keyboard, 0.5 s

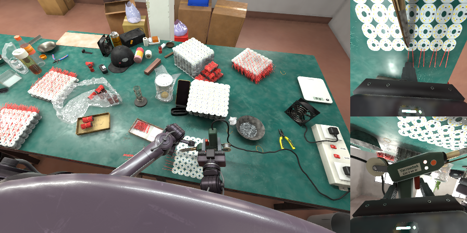R 168 678 290, 16 23 96, -95 30 9, 54. L -31 794 296, -15 99 5, -30 0 -95, 0. Base. Head 12 58. Camera 1567, 0 85 53, 100 0 0

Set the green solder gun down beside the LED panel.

R> a1 f9 x10 L> d1 f4 s2
